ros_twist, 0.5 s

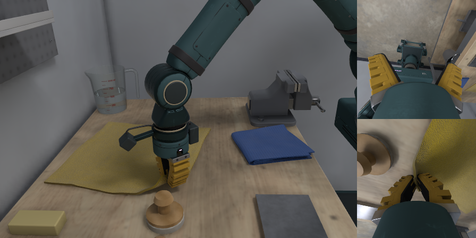R 298 -665 934, -3 -2 -100, -81 -58 4, 2. L 465 -10 1141, 0 0 -100, 0 -100 0, 87. Camera 824 -586 1301, -91 -10 -41, -9 99 -5

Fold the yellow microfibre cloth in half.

right_twist: {linear: {x: -0.062, y: 0.004, z: 0.105}, angular: {x: 0.03, y: -0.06, z: -0.61}}
right_gripper: {position: 0.002}
left_twist: {linear: {x: 0.000, y: 0.000, z: 0.000}, angular: {x: 0.00, y: 0.00, z: 0.00}}
left_gripper: {position: 0.087}
